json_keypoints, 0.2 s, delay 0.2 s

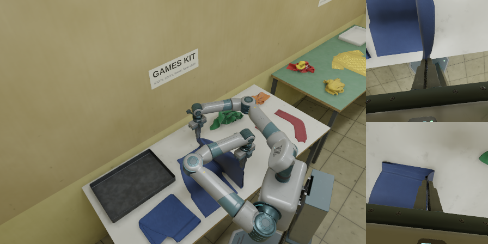R 683 -351 157, 0 0 -100, -41 -91 0, 5. L 288 -156 264, 0 0 -100, -41 -91 0, 4. Base. Camera 65 859 1625, 37 -61 -70, -88 -47 -6
{"right": {"points": [683.2, -350.7, 277.1, 687.9, -339.4, 157.1, 678.0, -361.8, 157.1]}, "left": {"points": [288.1, -156.4, 384.2, 283.1, -167.3, 264.2, 293.1, -145.3, 264.2]}, "base": [0.0, 0.0, 0.000]}

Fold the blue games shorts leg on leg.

{"right": {"points": [683.2, -350.7, 277.2, 687.1, -341.6, 157.1, 679.0, -359.9, 157.2]}, "left": {"points": [288.1, -156.2, 384.5, 282.8, -167.5, 264.5, 293.2, -144.5, 264.6]}, "base": [0.0, 0.2, 0.000]}
